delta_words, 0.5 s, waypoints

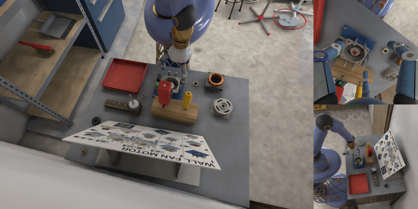R 65 579 444, -1 100 -1, 97 0 -23, 112, tips 0 -64 147, 56 32 147, -55 32 147. Base. Camera 688, -4 90 43, 100 5 0

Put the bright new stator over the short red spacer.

R right 59 down 10 away 3 cw 33 tipright 1 open 1t500500500i500500500m500501500 B500500500
